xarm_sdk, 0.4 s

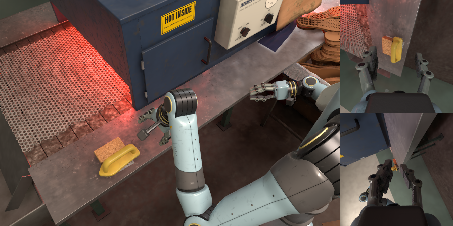R 415 -114 47, 60 77 -23, -37 0 -93, 20. L 442 375 198, 39 15 -91, -91 -5 -40, 80. Camera 38 615 934, 47 -36 -81, -61 -79 0
right.set_servo_cartesian([415.3, -114.1, 46.9, -104.1, 16.3, -42.1])
right.set_gripper_position(161)
left.set_servo_cartesian([441.8, 375.0, 198.1, -156.2, 6.7, -83.7])
left.set_gripper_position(651)

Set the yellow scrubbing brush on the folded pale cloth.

finish()
